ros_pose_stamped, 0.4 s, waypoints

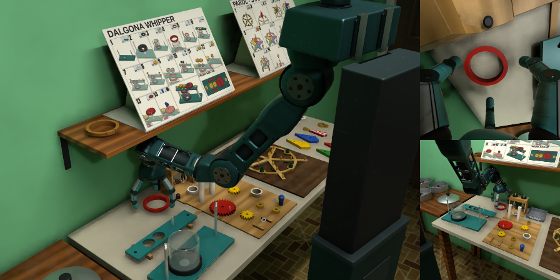R 553 139 840, 0 -1 -100, -80 60 0, 118, tips 0 -67 153, 58 34 153, -58 33 153. Base. Camera -524 797 1698, 68 -57 -45, -64 -77 0
pose: {position: {x: 0.5529, y: 0.1391, z: 0.8400}, orientation: {x: 0.448, y: -0.894, z: 0.003, w: 0.001}}
gripper: {position: 0.1177}
thumb: {thumb_x: 0.0000, thumb_y: -0.0674, thumb_z: 0.1525}
index: {index_x: 0.0582, index_y: 0.0336, index_z: 0.1526}
middle: {middle_x: -0.0579, middle_y: 0.0334, middle_z: 0.1526}
base: {forward: 0.0000, left: 0.0000, turn_left: 0.000}

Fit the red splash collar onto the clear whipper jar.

pose: {position: {x: 0.5557, y: 0.1314, z: 0.8277}, orientation: {x: 0.444, y: -0.896, z: -0.001, w: 0.000}}
gripper: {position: 0.1182}
thumb: {thumb_x: 0.0000, thumb_y: -0.0675, thumb_z: 0.1525}
index: {index_x: 0.0586, index_y: 0.0337, index_z: 0.1526}
middle: {middle_x: -0.0582, middle_y: 0.0335, middle_z: 0.1526}
